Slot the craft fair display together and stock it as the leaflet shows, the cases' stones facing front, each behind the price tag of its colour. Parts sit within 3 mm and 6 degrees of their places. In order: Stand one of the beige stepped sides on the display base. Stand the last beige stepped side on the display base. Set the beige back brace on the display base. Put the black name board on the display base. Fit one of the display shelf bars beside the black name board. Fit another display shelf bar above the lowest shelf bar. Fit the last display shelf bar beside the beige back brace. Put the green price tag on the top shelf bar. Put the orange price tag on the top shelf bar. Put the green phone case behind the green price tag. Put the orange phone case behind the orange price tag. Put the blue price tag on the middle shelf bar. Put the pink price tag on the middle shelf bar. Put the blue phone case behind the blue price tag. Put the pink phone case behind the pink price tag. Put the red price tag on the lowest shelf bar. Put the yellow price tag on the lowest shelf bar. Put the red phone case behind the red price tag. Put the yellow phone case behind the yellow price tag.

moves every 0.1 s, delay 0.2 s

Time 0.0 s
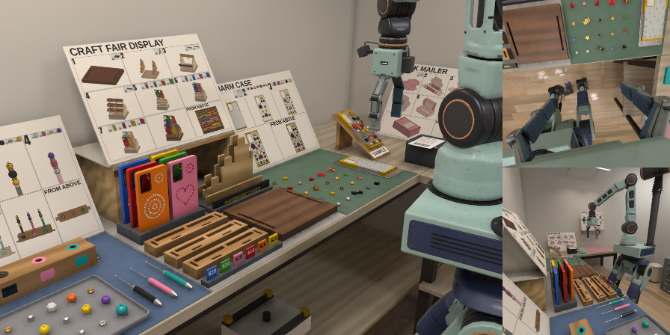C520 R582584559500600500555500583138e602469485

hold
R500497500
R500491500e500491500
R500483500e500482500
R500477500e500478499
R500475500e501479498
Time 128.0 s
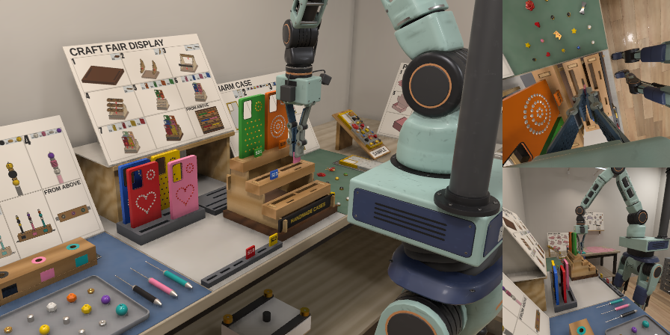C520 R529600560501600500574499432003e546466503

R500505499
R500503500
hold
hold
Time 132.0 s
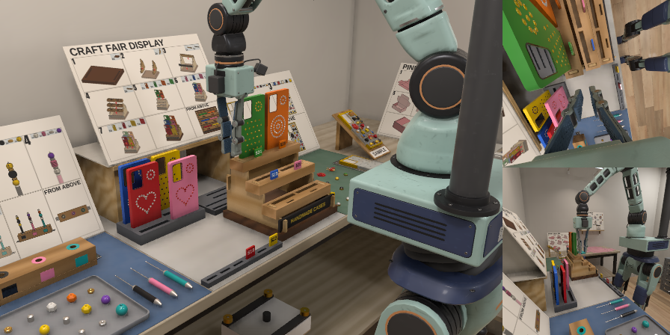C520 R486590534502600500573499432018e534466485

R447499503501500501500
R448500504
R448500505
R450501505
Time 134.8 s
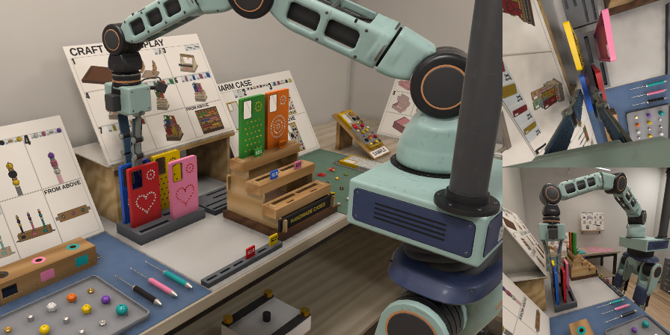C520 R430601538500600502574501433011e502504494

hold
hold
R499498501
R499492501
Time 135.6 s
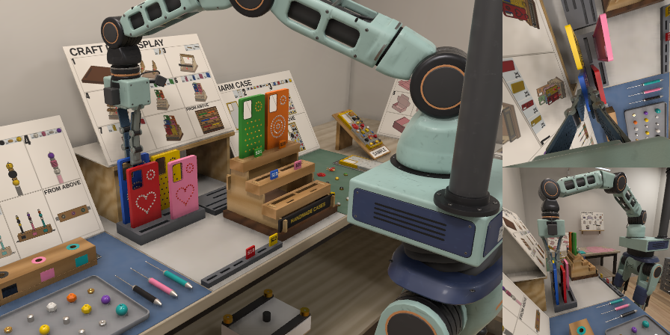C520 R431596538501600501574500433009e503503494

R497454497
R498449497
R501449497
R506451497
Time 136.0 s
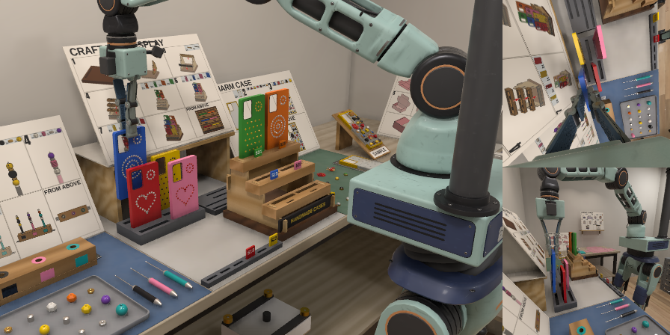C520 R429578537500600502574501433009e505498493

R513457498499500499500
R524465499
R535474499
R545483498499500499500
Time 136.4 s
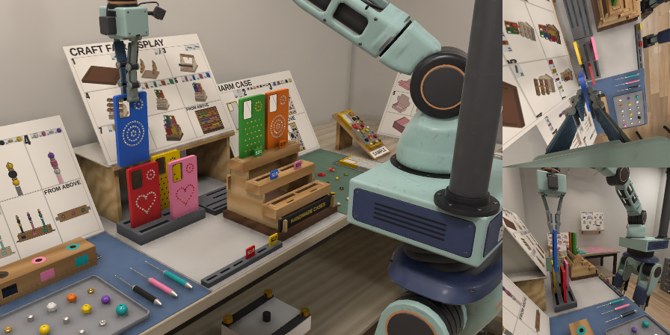C520 R433558536500600501574501433009e509492492

R551490498
R554496498
R555499497499500498500
R556502498
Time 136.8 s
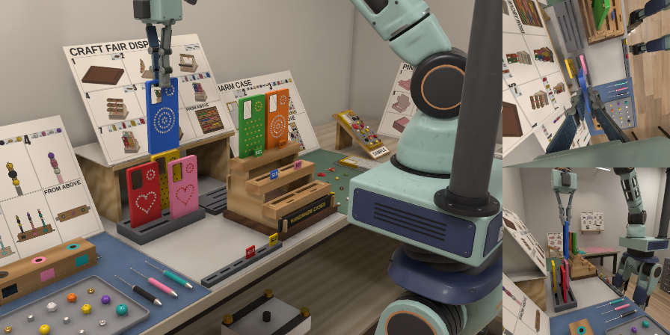C520 R453551536500600500574500433009e523474487

R556504501
R555506503499500498500
R554508505
R551511509
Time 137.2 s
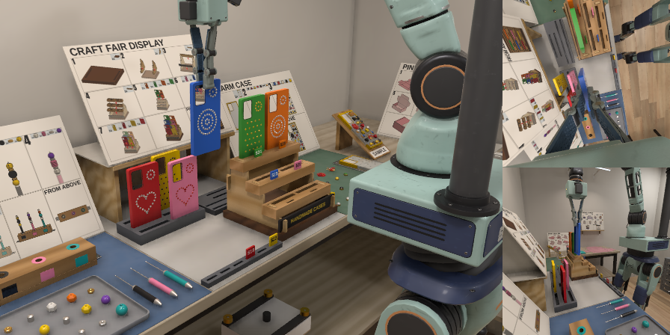C520 R477552535501600499574499433009e541461482

R548514513499500498500
R541517518
R534520522
R526521522
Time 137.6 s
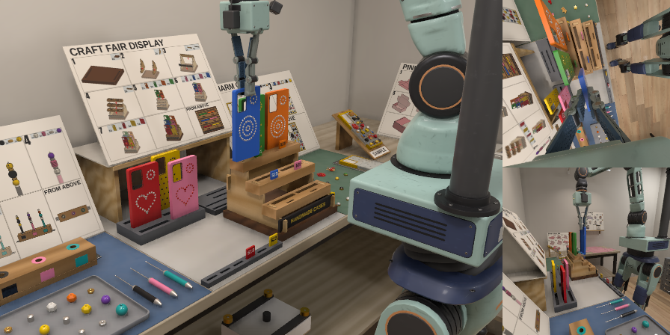C520 R499558539503600498574496433009e552456480

R518520519
R510517512
R504512504
R500507500
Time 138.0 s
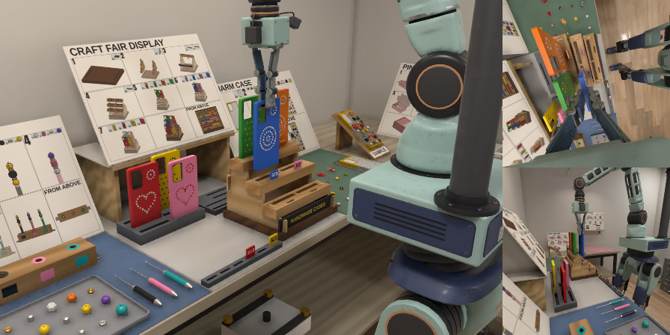C520 R510567548504600497574496433009e552457484

R499504499
hold
R500501500
hold
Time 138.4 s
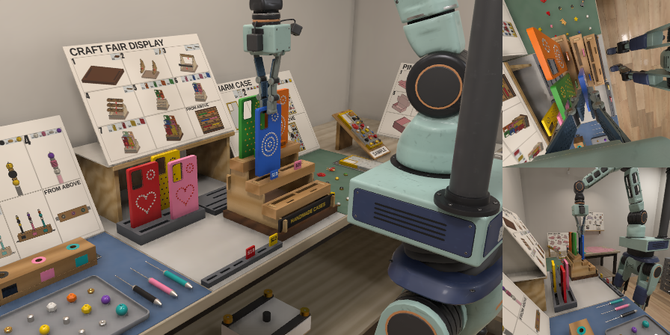C520 R510570548504600498574496433009e551458486

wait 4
R500501499
R500502498
R500504498
R500505499
R500507500
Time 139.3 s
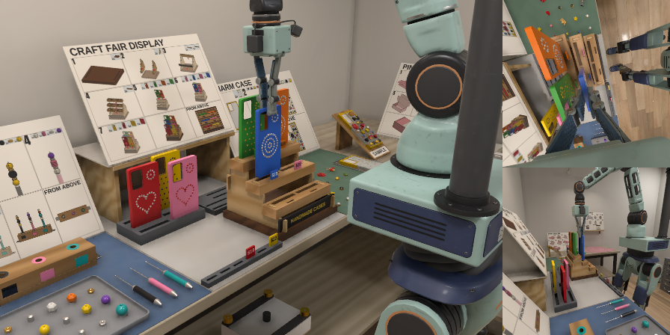C520 R510570548504600498574496433009e551458486

R500508500
R501509500
R501509499
R501509499
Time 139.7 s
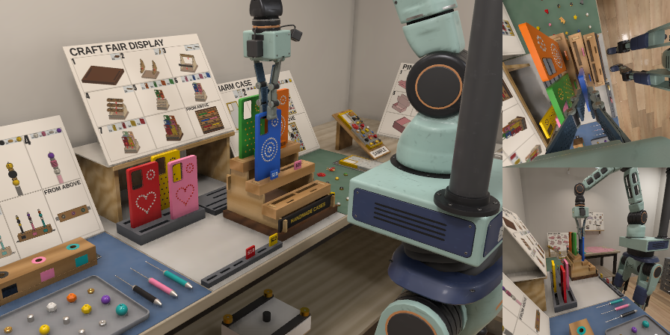C520 R510573548504600498574496433009e550458486

R500507499
R500504500500500500500
hold
hold
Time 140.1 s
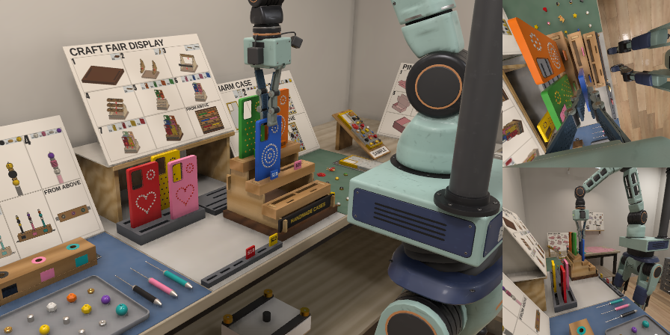C520 R510577547504600498574496433009e548459487

R500501500500500500515
R500501500500500500513
hold
hold
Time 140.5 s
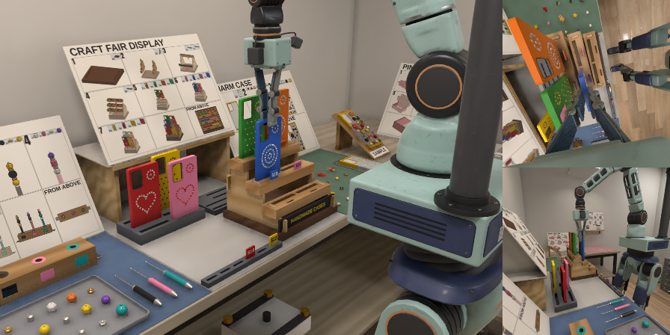C520 R510577547503600498574496433010e548459487

R500498500
R500486500
R499474499
R495476492
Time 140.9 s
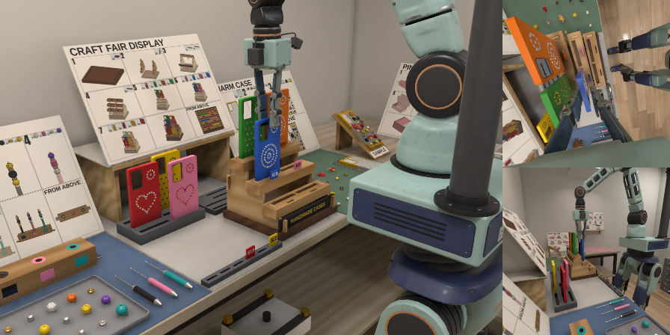C520 R510577547503600498574496433022e548459487

R490487484
R484496479
R480502479
R475507481
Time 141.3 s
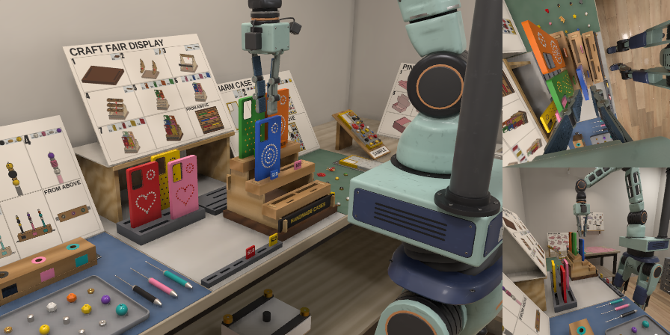C520 R508568544503600498574496433022e552457483

R472511486501500501496
R467514492
R464516498
R461517504500500501500
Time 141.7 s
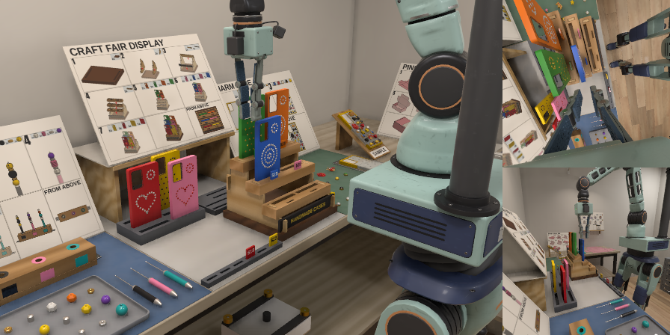C520 R496572536503600499574497433018e546459482

R460518508501500501500
R460519509
R461519510501500502500
R464519511
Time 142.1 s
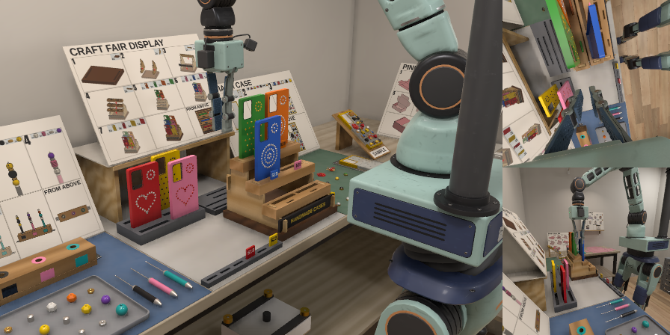C520 R481578537503600500574498433018e535465485

R466519511
R470518510501500501500
R476516509
R487514505
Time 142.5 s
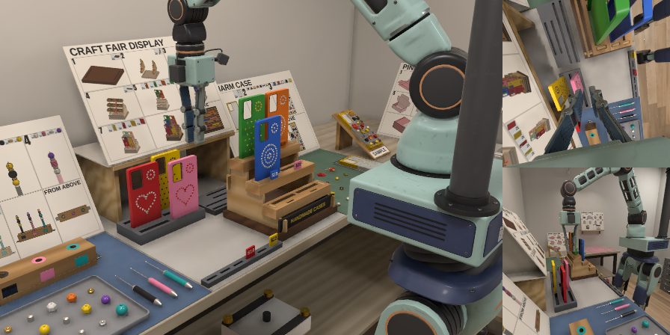C520 R463588542502600500574499433018e520478492

R496511502
R500507501
R500504500
R500502500
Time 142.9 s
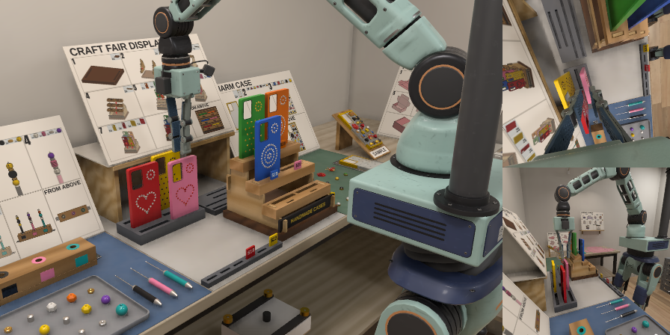C520 R458593544502600501574499433018e517482493

hold
hold
R500503500
R500507499
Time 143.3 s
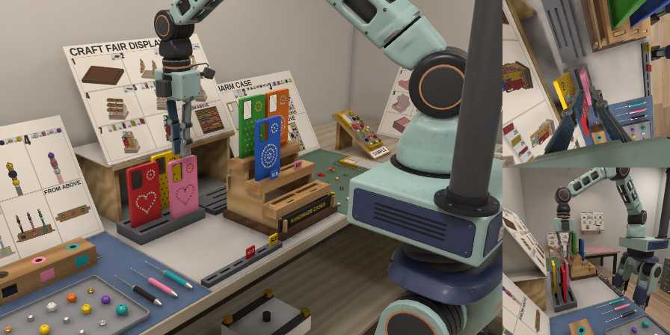C520 R458594544501600501574500433018e517482493

R500510499
R500511499
R501512500
R500511500500501501500
